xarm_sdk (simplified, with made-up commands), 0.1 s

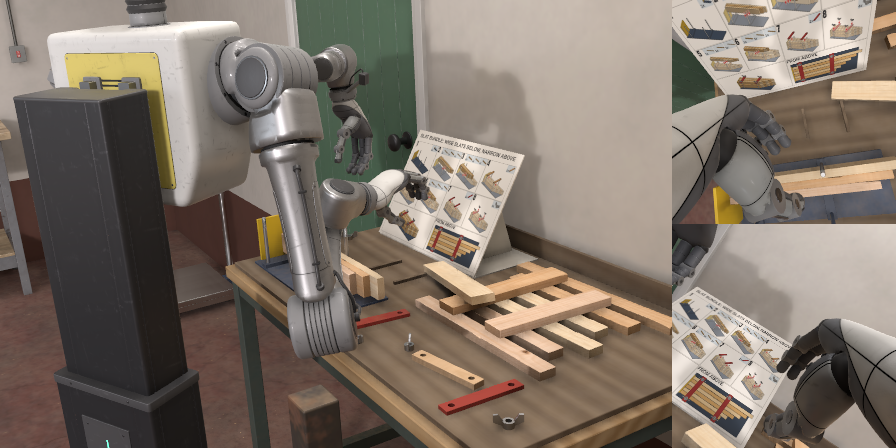R 509 -214 219, 68 -11 -72, 69 -22 69, 52, tips 13 17 134, 25 85 136, 7 85 135, -11 85 131. L 595 -23 281, -57 -1 -82, -81 13 57, 56, tips 13 -15 134, 25 -86 135, 6 -87 135, -11 -87 131. Base. Camera -906 -997 716, 79 54 -31, 54 -84 -8
right.set_servo_cartesian([509.0, -214.5, 219.1, 136.2, -4.0, 76.4])
right.set_gripper_position(424)
right.move_thumb(13.0, 17.0, 134.4)
right.move_index(24.6, 84.7, 135.7)
right.move_middle(6.9, 85.1, 135.4)
right.move_ring(-11.4, 85.5, 131.3)
left.set_servo_cartesian([594.6, -23.4, 280.7, 145.3, -4.8, -95.8])
left.set_gripper_position(456)
left.move_thumb(12.7, -14.7, 133.7)
left.move_index(25.1, -86.5, 135.1)
left.move_middle(6.3, -86.6, 135.1)
left.move_ring(-11.3, -87.4, 131.3)
base.move(0.0, 0.0, 0.0)

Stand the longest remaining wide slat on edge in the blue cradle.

right.set_servo_cartesian([517.1, -243.6, 207.4, 148.7, -2.8, 66.3])
right.set_gripper_position(456)
right.move_thumb(12.4, 15.0, 134.3)
right.move_index(24.6, 86.4, 135.6)
right.move_middle(6.9, 87.2, 135.3)
right.move_ring(-11.4, 87.2, 131.3)
left.set_servo_cartesian([596.1, -18.5, 281.4, 144.9, -4.6, -95.7])
left.set_gripper_position(451)
left.move_thumb(12.7, -14.8, 133.7)
left.move_index(25.0, -86.6, 135.1)
left.move_middle(6.3, -86.9, 134.7)
left.move_ring(-11.3, -87.5, 131.3)
